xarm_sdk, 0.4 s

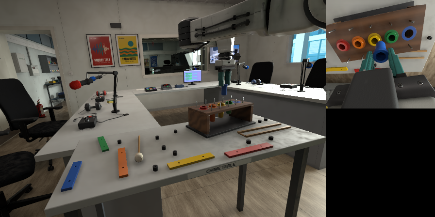R 767 -352 238, 0 0 -100, -21 -98 0, 34. Base. Camera 297 429 340, 77 -59 -25, -62 -78 -6
arm.set_servo_cartesian([767.3, -352.0, 237.9, -179.9, 0.3, -12.4])
arm.set_gripper_position(312)
base.move(0.0, 0.0, 0.0)

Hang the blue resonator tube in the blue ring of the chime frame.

arm.set_servo_cartesian([747.2, -434.1, 217.7, -180.1, 0.1, -12.4])
arm.set_gripper_position(0)
base.move(0.2, 0.1, 0.0)
